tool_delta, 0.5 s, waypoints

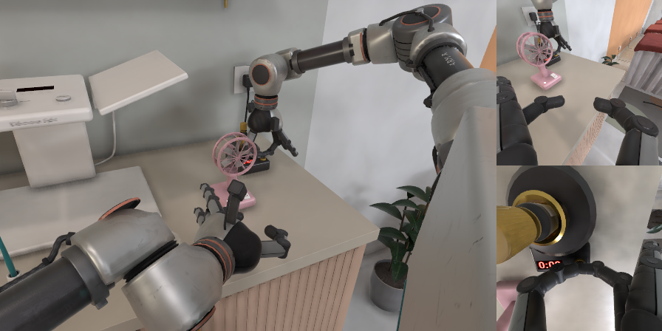R 57 425 812, 1 100 0, 88 0 48, 0, tips 0 -8 128, 23 94 136, 0 3 130, -23 93 137. L 27 347 434, 38 30 87, 89 12 -43, 39, tips 0 29 129, 23 -100 131, 0 -28 131, -23 -100 131. Base. Camera 1320, 2 49 87, 100 -4 0

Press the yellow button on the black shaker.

R500500510t500513491i500496504m500479484r500497503 L500500500500500500499t500500500i500497497m500500500r500497497 B500500500
